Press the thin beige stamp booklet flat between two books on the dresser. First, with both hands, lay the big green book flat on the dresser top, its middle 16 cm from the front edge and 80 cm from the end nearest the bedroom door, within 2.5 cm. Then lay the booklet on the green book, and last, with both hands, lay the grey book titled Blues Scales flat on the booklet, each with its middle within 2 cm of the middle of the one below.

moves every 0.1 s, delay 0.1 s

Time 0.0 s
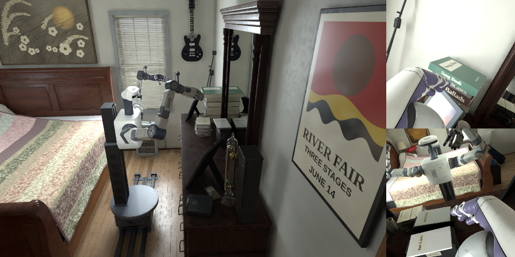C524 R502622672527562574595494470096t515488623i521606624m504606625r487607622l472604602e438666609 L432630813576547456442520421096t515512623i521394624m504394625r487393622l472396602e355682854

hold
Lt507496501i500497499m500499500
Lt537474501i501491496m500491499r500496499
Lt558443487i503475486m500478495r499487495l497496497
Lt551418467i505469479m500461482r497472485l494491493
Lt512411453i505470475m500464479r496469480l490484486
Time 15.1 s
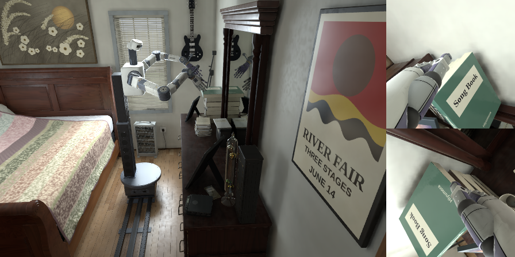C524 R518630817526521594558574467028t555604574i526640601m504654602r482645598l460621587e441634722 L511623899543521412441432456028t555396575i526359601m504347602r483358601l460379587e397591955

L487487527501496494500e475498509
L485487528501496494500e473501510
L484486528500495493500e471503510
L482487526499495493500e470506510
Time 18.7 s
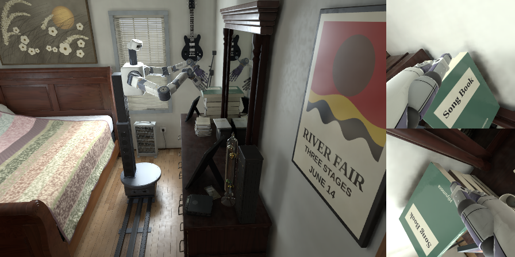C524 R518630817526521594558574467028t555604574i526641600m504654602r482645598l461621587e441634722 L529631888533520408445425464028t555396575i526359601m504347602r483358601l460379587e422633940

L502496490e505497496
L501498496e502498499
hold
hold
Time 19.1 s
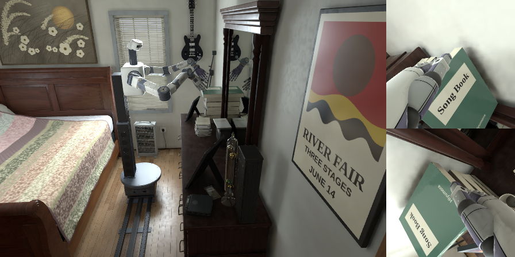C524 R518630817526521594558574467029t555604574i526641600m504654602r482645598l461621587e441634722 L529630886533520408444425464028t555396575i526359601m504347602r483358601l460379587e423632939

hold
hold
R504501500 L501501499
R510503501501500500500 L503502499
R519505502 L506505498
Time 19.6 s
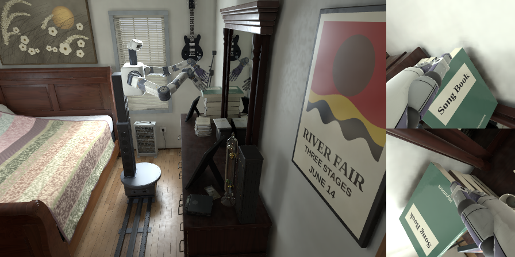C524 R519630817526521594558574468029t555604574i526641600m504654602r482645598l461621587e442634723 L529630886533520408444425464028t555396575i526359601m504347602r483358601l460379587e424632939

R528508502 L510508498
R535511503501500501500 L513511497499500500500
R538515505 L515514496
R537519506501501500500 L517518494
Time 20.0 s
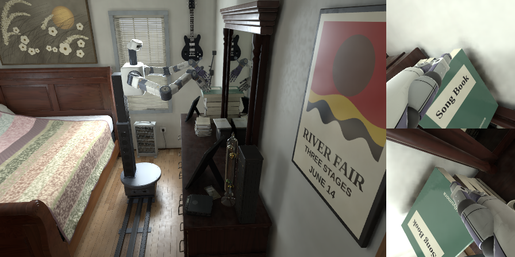C524 R531633818525519595558576469029t555604574i526641600m504654602r482645598l461622587e446635731 L534634885533519408444425465028t555396575i526359601m504347602r483358601l460379587e427634935

R533522508 L518522492500499500500
R525524511 L518524489
R518523514 L516523487
R511518516 L511517484
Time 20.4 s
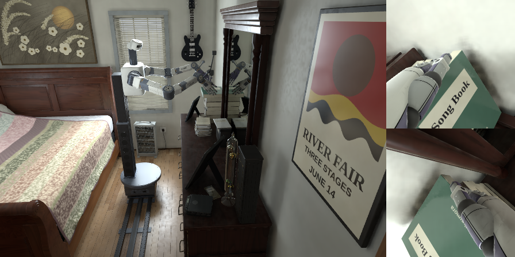C524 R543643822526519595558576469029t555604574i526641600m504654602r482645598l461622587e450637741 L541643882533519408444425465028t555396575i526359601m504347602r483358601l460379587e431636928

R506512518 L507511482
R502505520 L503505481
R499502521r499500500l499501499 L501502481
R498500523 L501501481
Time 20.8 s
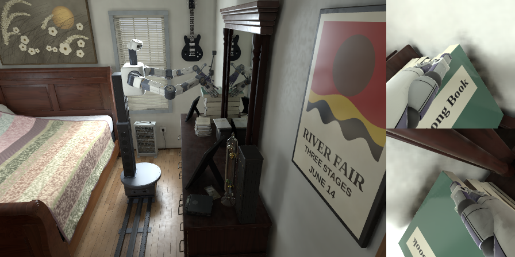C524 R546647828527520594558575467030t555604574i526642600m504655600r483647595l461624584e451637746 L544647874534520408445425464028t555396575i526359601m504346602r484355598l460378587e433638925

R499501526i500502497l499496504 L502501481m500501501r498500499l500500499
R499501524i500502496m500496505l499496504 L502501482
R498501522i500503496m500495506 L502501482m500503504r497502502l500504504
R498500521i500502496r499494508l498492509 L502501483m500504505r497503503l499504504
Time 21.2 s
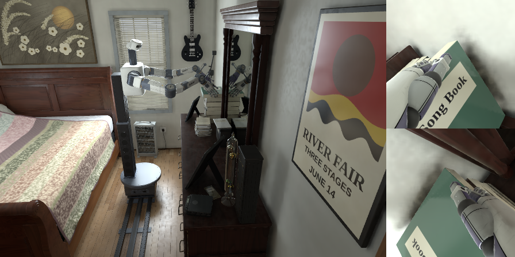C524 R546647831529525592557573462032t555604574i527642599m504659594r483651589l461629577e452635749 L544647872535524410445427459030t555396575i526359601m505344598r484352593l461375582e434637924

Ri500502496m500494508r499493509 Lm500505506r497504503l499505504
Ri500501496m500492510r499491512l498490512 Lm500506506r496504504l499505504
Rm501491511r499489513l498489513 Lr496505504l499505504
Ri500501496m501490512r499488515l498488514 Lm500506507r496505504l499506504
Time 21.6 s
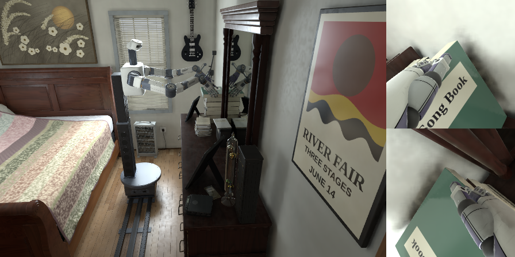C524 R546647831530526592557573461033t555604574i527644597m504659594r482652588l460629577e453635749 L544647872536525410446427458029t555396575i526359601m505344599r484352594l461375583e434637924

R497498519i500500497m501489513r500487515l498488514 L501499484m500505506r496504503l499505504
R497496521i499501497m501489513r500485516l499488514 L501497484r496503502l498504502
R494492522i500500501m501489513r500485516l499487514 L498493485r496504503
R490487523m502489513r500484516 L494489485i501498497m500510512r496506505l499505506
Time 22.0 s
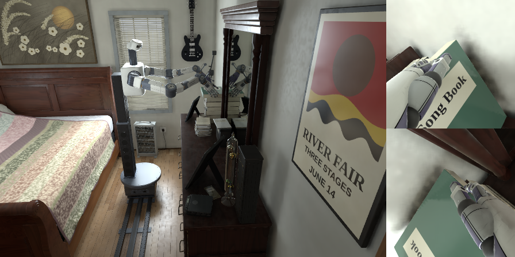C524 R547648831530526592556573461031t555604574i527644593m504657598r482649592l459626580e453635749 L544647871536525410446427458031t555396575i526358599m504342595r482350590l459373578e434636924

R482482522i500499504m502488513r500484516l499488513 L486484483i501499497m501512514r497508508l500509510
R473477519i500498504m503486514r501484516l500488513 L477479480i502499498m501513516r498509510l500508510
R463475514m503486514r502484516l501488513 L467477475i500500499m503514517r499509512l501511513
R456476509i500500501m503486514r503486514 L460477470m504515518r500510513l501510513
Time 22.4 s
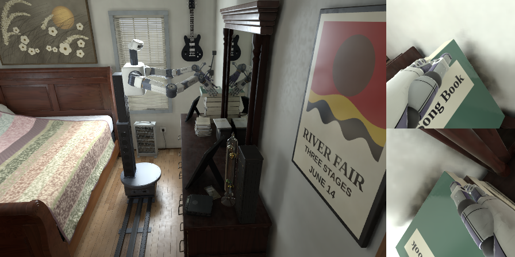C524 R542644832529526592556573461030t555604574i527643597m503655600r480647595l458624583e451634743 L540644872536526411447427457032t555396575i527359600m501340593r479349587l458371575e430636930

R454480502r503486514 L458480462r500511514l502513515
R456483495r504485515l502488512 L459484456i500499499m505516519r501512515l502511515
R459486485l502487512 L463486448i501496495m505515517r501513516l502513516
R463487477l502487512 L466488441m506517518r502513516
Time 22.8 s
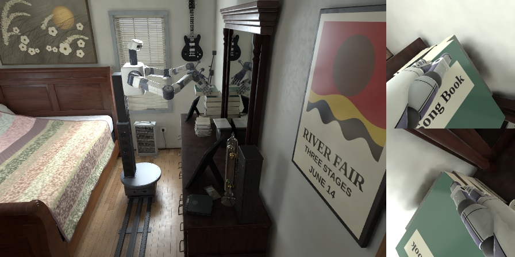C524 R526640824530527592556573461030t555604574i527643597m504654601r481646595l459624583e445635729 L524640865537527411447427456030t555396575i526361602m502341595r480350589l458372577e425638936

R465488471m502486513r503484515 L467488437m505518519r502513516l502513515
R466488469r503484515l502487512 L468488435m505519519l502513515
R469488473 L470489440i500497496m504520519r502513515l502513515
R473489481m501487512r503484515 L475490448m504521519l502514515
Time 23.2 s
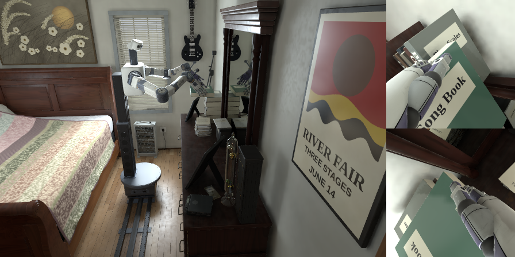C524 R513638803530526592556573461029t555604574i527643597m505653602r482645597l460623585e432635711 L512638845537527411447427456029t555396575i527360601m505344599r481352593l459374581e428639932

R479490491r503484515 L481490459m503521519r502514515
R485491500 L486491468r502515516
R489492508m500488512 L490492475m502520518r502515515l501513512
R492493513 Lr501515515l501513512
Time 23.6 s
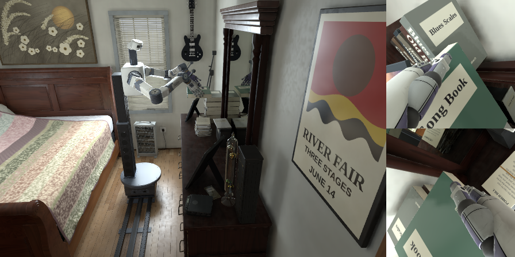C524 R509637795530526592556573461029t555604574i527643597m505653603r482645597l460622586e425634704 L507637838537527411447427457028t555396575i526360601m506347602r482354597l460377584e430640929

L494492482
Rm500488511l501489510 L494492482m501517515r501513512
Lr502515513l501511510
hold
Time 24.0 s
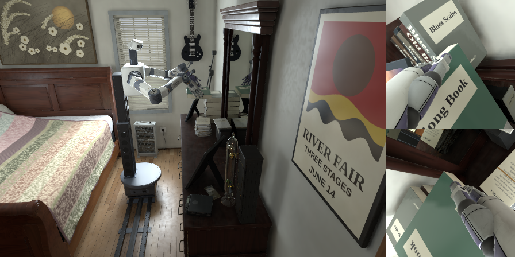C524 R509638794529526592556573461029t555604574i527643597m505653602r482645597l460622585e425634704 L507637838536527411447427457027t555396575i526359601m506348604r482356598l460378586e430640929

Lm501516514r502513512 B500496500
Rm500489511 Ll501510509 B500489500
Lm500515513 B500480500
Rl502489510 B499472500
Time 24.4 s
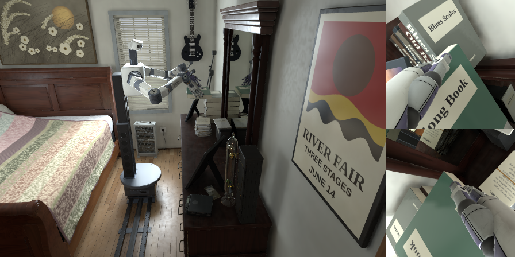C524 R509637791529527592556573461030t555604574i527643597m505653602r482645597l460622585e425634700 L507637835536526411447427457027t555396575i526359601m505348604r482356598l460378586e430640925

Rm500489511 Lm500514513 B499464500
Rr504483515 Lr502512511l501509509 B499458500
Rm499489511l501490510 Lm500514512 B499452501
Lm500514512l501509509 B499447501
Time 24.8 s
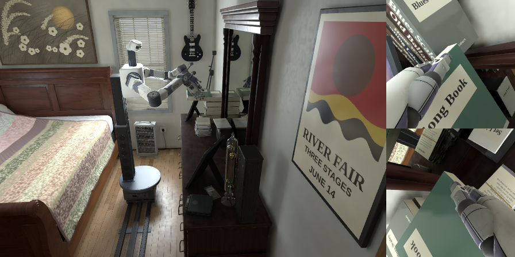C524 R510637772529526592556573461030t555604574i527643597m505653602r482645597l460622585e426634682 L508637816536527411447427457028t555396575i526359601m505347603r482355597l460377585e431640907

Lr503513512 B498442501
Rm499489510 Lm500514513l501509509 B498437500
B499434500
B498432500
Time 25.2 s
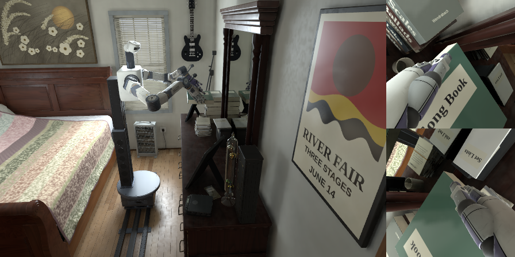C524 R511637745529526592556573462029t555604574i527643597m505653602r482645597l460623586e427634655 L509637789536527411447427457028t555396575i526359601m505347602r482355597l460377585e432640880

Lm500514513r503514513l502509509 B498430501
Rm499490510 B499429501
Rl502490509 B498430501
Lm499514513 B498432500
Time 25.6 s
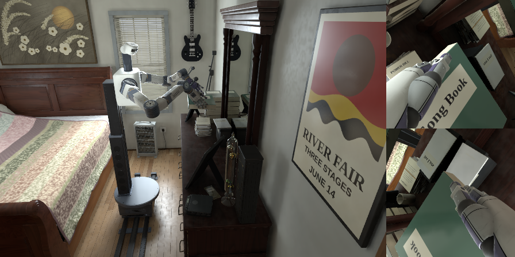C524 R513638710529526592556574462030t555604574i527643597m505653602r482645597l460622586e429634624 L511638754537527411447427457028t555396575i526359601m505347602r482355597l460377585e433640849

Rm499490510 Lr503514514 B498434500
B498438501
Rl501491509 B498441501
Lm499513513 B498446500
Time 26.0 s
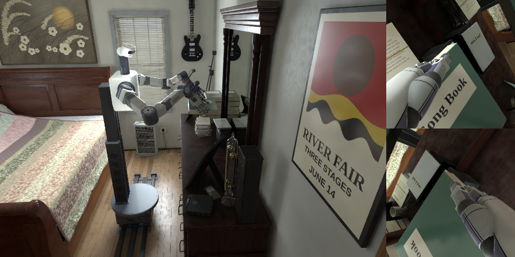C524 R514638686528526592556574462030t555604574i527643597m505653602r482645597l460623585e430634596 L512637730537527411447427456028t555396575i526359601m505347602r482354597l460377585e434640821

Ll501510509 B499452500
Lr503514513 B499459500
B499465500
Rm499490510r504482516 Lm499513512l501510509 B499472500
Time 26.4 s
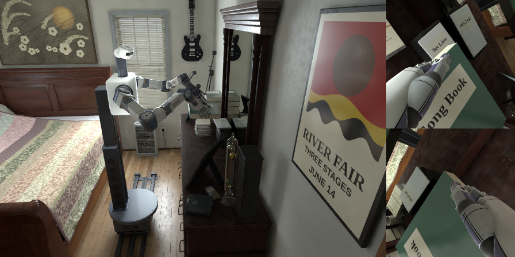C524 R515638667529526592556574462030t555604574i527643597m504653602r482645597l460623585e431634577 L513637710537527411447427457028t555396575i526359601m505347602r482354597l460377585e435640802

Lm499512512r503515514 B499480501
Ll501511510 B500488501
Lm499513512
L496493487m499512511
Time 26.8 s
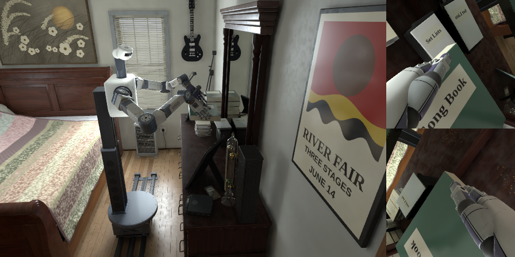C524 R515638661528526592556574462030t555604574i527643597m504653602r482645597l460623585e432634571 L513637705537527411447427456028t555396575i526359601m504347602r482355597l460377585e435640796

Lr504515514
Rl501490509 Lm499512511
Rr504481516 Lr504516514
hold
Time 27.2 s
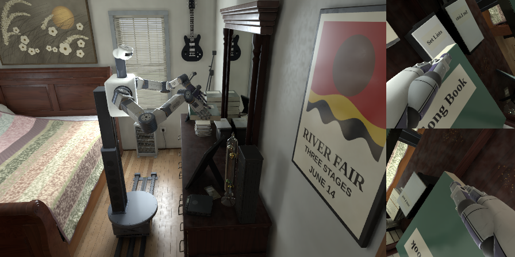C524 R515637663528526592556574462030t555604574i527643597m504653602r482645597l460623585e432634572 L513638706537526411447427457028t555396575i526359601m504347602r482355597l460377585e435640797

Ll501511511
Rr504481516
Lr504516514
Rr504481517l501490510 Ll501510510
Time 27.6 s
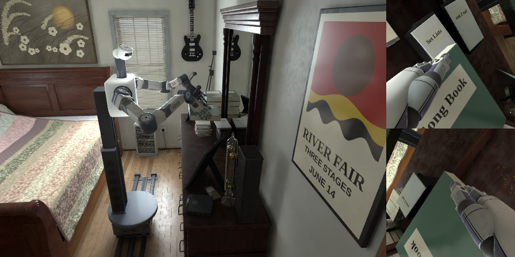C524 R515638662528526592556573462030t555604574i527643597m504653602r482645597l460623585e432634571 L513638706537527411447427457028t555396575i526359600m504347602r482355597l460377585e435640797

Lr504516514
Rm499490510 Lr504516515
R494495517 L495494482l501510509
R494499517l501490509 L495499483m499511510
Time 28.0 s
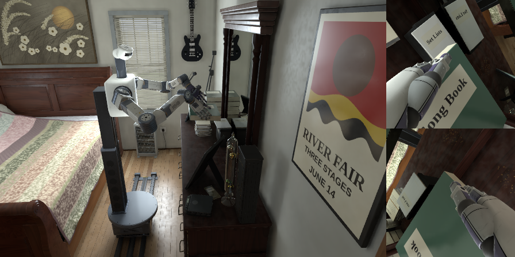C524 R515638662528526592556573462030t555604574i527643597m504653602r482645597l460623585e432634571 L513638706537527411447427456028t555396575i526359600m504347602r482355597l460377585e435640797

R494506517 L495507483
R493514516 L495515483
R493525515 L494525482m499511511
R493533515 L494532481
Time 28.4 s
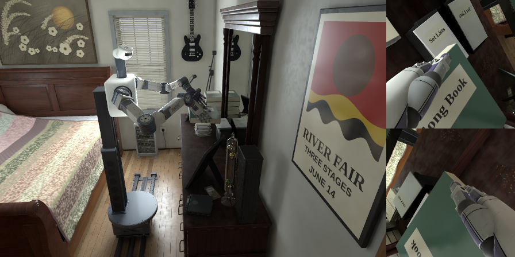C524 R515646662528526592556573462030t555604574i527643597m504653602r482645597l460622586e429637571 L513647706537526411447427457028t555396575i526359600m504347602r482355597l460378585e433645797

R493540514509497499500 L494539480
R493543514l501491509 L494542480m499511511l502509509
R494545514m500490509 L494544480m499510510
R494544515 L494544481
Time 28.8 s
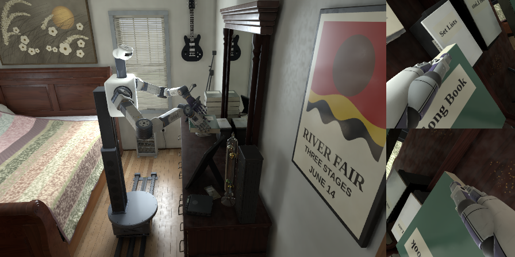C524 R514667660528526592556574462030t555604574i527643597m504653602r482645597l460622586e425644570 L512667704536526411447427457028t555396575i526359600m504347602r482355597l460377585e427656796

R494544516 L494544482
R494544516 L495545482
R494544517m500491509l501492508 L495543482m500510510
R495542518 L496542482l501509509
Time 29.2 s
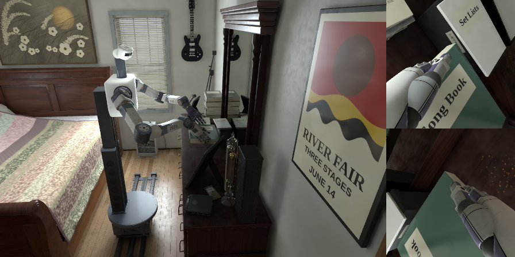C524 R514689660528526593556574463029t555604574i527643597m504652603r482645598l460622586e422652572 L512689704536526411447427457028t555396575i526359600m504347602r482355597l460377585e422665793

R495538518 L496538482
R495532519l501492507 L496532482
R495525519l501493507 L496523482
R495516519 L496516482
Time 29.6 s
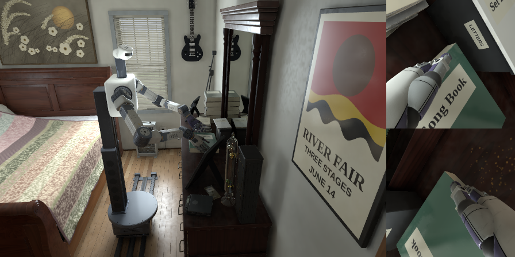C524 R514707659528526593556574463029t555604574i527643597m504653602r482645598l460622586e421658575 L512707704536526410447427457028t555396575i526359600m504347602r482355597l460377586e418672790

R496507520 L497507482
R496501520l501493507 L497501481
R495496520 Ll501509508
Rr504482516l501493506 L497491481m500510509
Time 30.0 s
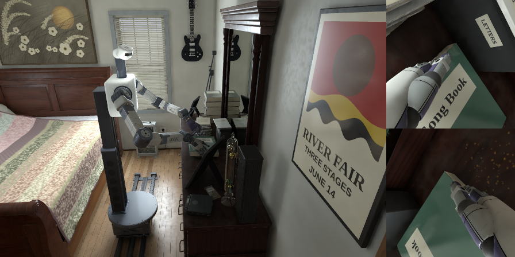C524 R514711659528526593556574463029t555604574i527643597m504653602r483645598l460622586e421661577 L512711704536526411447427457028t555396575i526359600m504347602r482355597l460378586e417674788

hold
R496490520 Lm500509509l501508508
Lm500509509r504516514l501508508
Rm500491510r504481516l500494507
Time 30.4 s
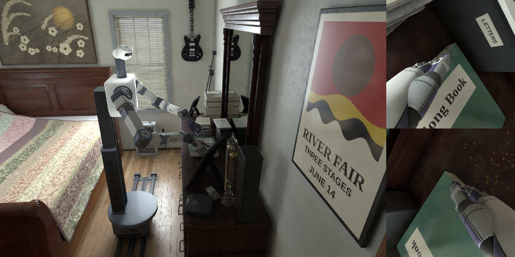C524 R514711660528526592556574462029t555604574i527643597m504653602r483645597l461622585e421661577 L512711704536526411447427457028t555396575i526359600m504347602r482355598l460378586e417674788

R497492520 L499492481l501508508
R497493521m500491509 L499493481
R497495521m500492508 L499494481m501509509
R496496521m501491509l500494506 L498495481
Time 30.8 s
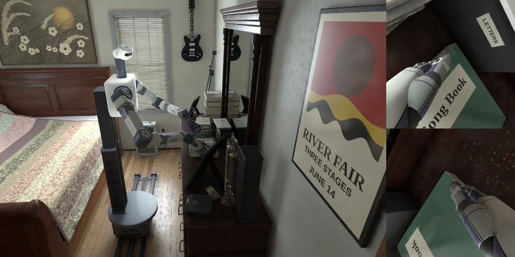C524 R514712660528526592556574462030t555604574i527643597m504653602r483645597l460623585e421661578 L512712704536526411447427457028t555396575i526359600m504347602r483355597l460377585e417674787

R495497521l501493507 L497496481
R495497522r503481516 L497497481m500508509l501508508
R495497522l501493506 L497497480
R495497522 L497497480
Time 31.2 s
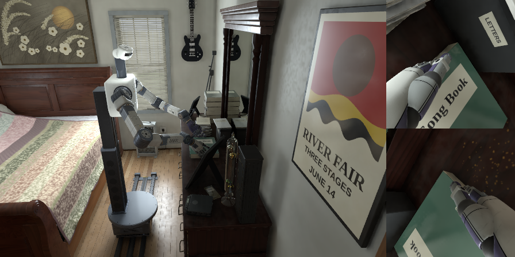C524 R514714660528526592556573462030t555604574i527643597m505653602r484645597l460623585e421662578 L512714703537526411447427457028t555396575i526359600m506347602r484355597l460377585e417675786

R499499500500500500500m499492508r502481516 L499499500500500500500m498509509l501508508
Rl500493507 Lr501517514
Rm498494506r500486511 Lm498508507
Rm499501499r500488509l500503498 Lm499504503r500510507l500504503
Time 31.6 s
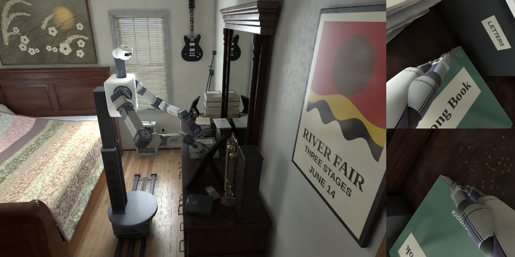C524 R515715658530529591556572459026t555604574i527643597m505646610r485637605l461616591e421662578 L512715705538530412448429453025t555396575i526359600m504354610r485363605l461384592e416675787

Rm499502498r499490508 Lm499502502r499510507l500502502
Rm499503496r498491507l500506494 Lm499501501r499508506l500501501
R498497505505498500500m500506494r498492507 L498497495495502500500m499500500r498507505l500499500
R497496502506498500500m500505494r498492506l499503497 L498496498494502499500m499499499r498505505l500499499
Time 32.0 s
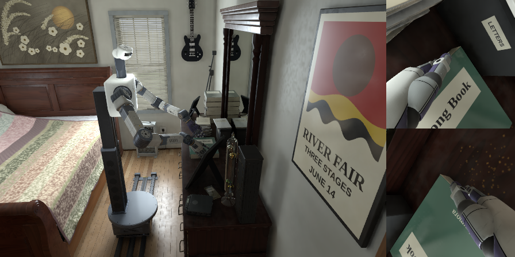C524 R514715658529528592556572460028t555604574i527643597m504650606r485638604l461622586e421662578 L512715705537529412447428455025t555396575i526359600m504353609r485363604l461383592e416675787

R495492498507497500500r497493506 L495492502492502499500m499499498r498504504l500498498
R491486494507497500500 L491486506492503500500m500498498r498503503l500498497
R486476491507497499500r497496504 L485477509493503500500m500495494r498504504l500496495
R480468490506497499500 L480468510494502499500m501495495r499503503l499496495e487488526
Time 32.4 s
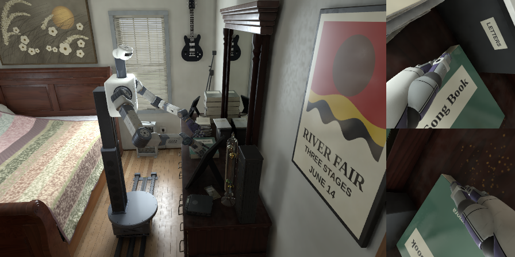C524 R511709655526521594558575468029t555604574i527643597m504653602r482636606l460623585e419657573 L509709708534521408445425462026t555396575i526359600m504350606r482363605l461381589e413673793

R474462490504498500500r500499501 L473463509495501499500r499500500e484488527
R469458490r501508492 L469459508r500492493
R464458491r501510490 L464459506499501500500r500491492
R461460491r501508492 L461461505r501493493
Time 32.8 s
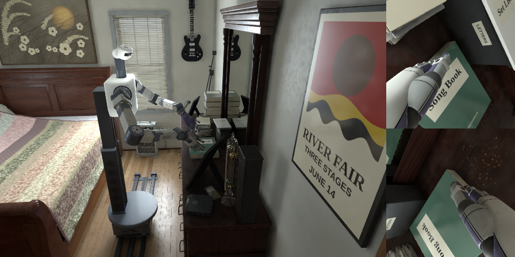C524 R497691651525518595558576471029t555604574i527643597m504653602r482642600l460623585e409646562 L494691711534517407444424466028t555396575i526359600m504347602r482356599l460378585e406668804

R460465492r500504496 L460465506501501500500
R461469492 L460470507502502500500r500498497
R466476495 L466478509504503500500r500498498e486480522
R473482497 L472485512507504500500r500498497
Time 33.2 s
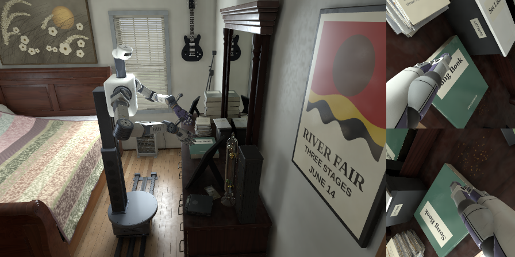C524 R482679648525518595558576471029t555604574i527643597m504653602r482645598l460623585e399633554 L479679715532521408444426464028t555396575i526359600m504347602r483356599l460378585e399663812

R482489499 L481493516511506501500r500498497
R488494501 L488499518514508501500
R492498503 L493503519516509501500r499500500
R495500503 L495506519516509501500r500501501
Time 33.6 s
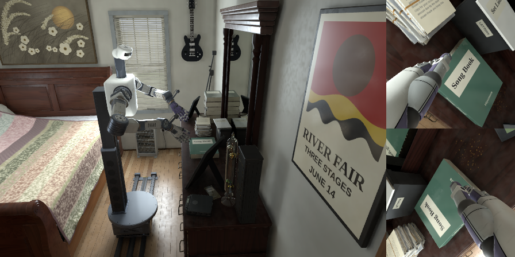C524 R477676648525518595558576471029t555604574i527643597m504653602r482645598l460623585e395628553 L473680721523538410441432456028t555396575i526359600m504347602r482354597l460378585e397653819

R495501503 L495507519517509501500
R495501503 L495507519517509502500
R495501503 L495507519517509502500
R495501503 L495507519517509501500
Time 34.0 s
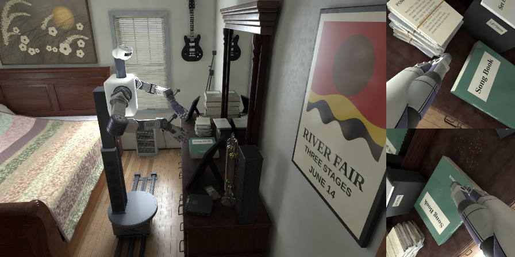C524 R475677649525517595559576471029t555604574i527643597m504653602r482645598l460623585e395628553 L471683730511559420436443449028t555396575i526359600m504347602r482356598l460378585e398648821

R495501504 L494507519517509501500
R495500504501499500500 L495507519517509501500
R496500504 L495507518517509501500
R496500503 L495507518517509501500
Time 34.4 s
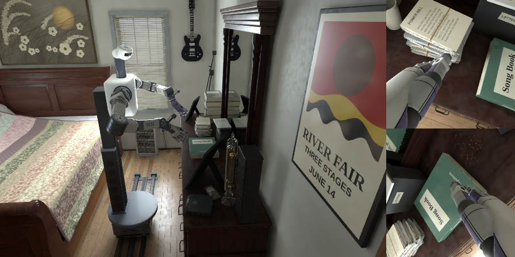C524 R473677651524517596559576472029t555604574i527643597m504653602r482645598l460623585e394628553 L468687738501577436430455445028t555396575i526359600m504347602r482356598l460378585e400645822

R495501503 L494508518518509501500
R495501503 L494508518518509501500
R495501503 L494508518517509501500
R495500503 L494508518517509502500
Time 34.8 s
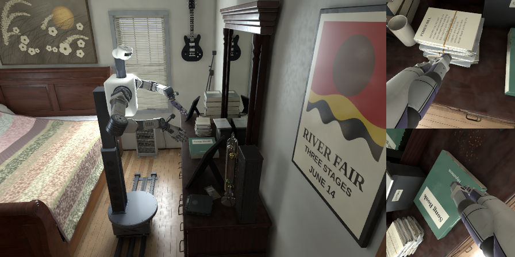C524 R471677652524517596559576472029t555604574i527643597m504653602r482645598l460623585e394628553 L465691747493590457423468445028t555396575i526359600m504347602r482356598l460378585e401643822

R495500504 L494508518517509501500e505495499
R495500504 L495509517517509501500e505495500
R495501504 L494509517517508501500
R495501503 L494509517517508501500
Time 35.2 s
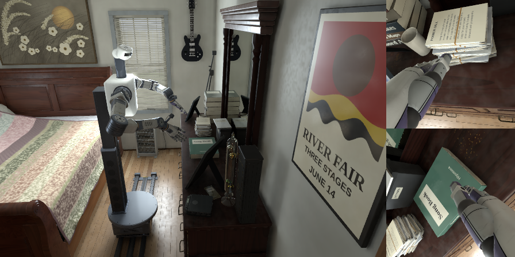C524 R469677654524517596559576472029t555604574i527643597m504653602r482645598l460623585e394629553 L463695755487598482416480449028t555396575i526359600m504347602r482356598l460378585e403641822

R495501503 L494509517517509501500
R495500503499499500500 L494509518517509502500
R495500503 L493509518517509501500
R496501503 L494509516516508501500
